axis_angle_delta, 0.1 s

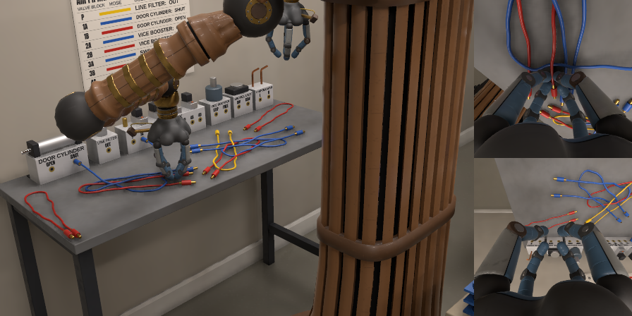R 570 -367 274, 11 1 -99, 70 71 8, 33, tips 0 -26 178, 26 0 179, 0 26 179, -26 0 179. L 525 181 21, 0 0 -100, 97 25 0, 11, tips 0 13 181, 15 -3 181, 0 -17 179, -27 1 178. Base. Camera -836 1109 766, 69 -60 -40, -67 -74 -4

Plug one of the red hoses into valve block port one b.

right position: 0.0 0.0 0.0; rotation: -1.00 0.04 0.04 0.1; gripper: 3.3; thumb: 0.0 0.0 0.0; index: 0.0 0.0 0.0; middle: 0.0 0.0 0.0; ring: 0.0 0.0 0.0
left position: 0.0 0.0 0.0; rotation: 0.74 0.67 -0.07 0.1; gripper: 0.0; thumb: 0.0 -0.9 -0.5; index: -1.3 0.3 -0.6; middle: 0.0 0.8 -0.4; ring: 0.7 -0.1 -0.3
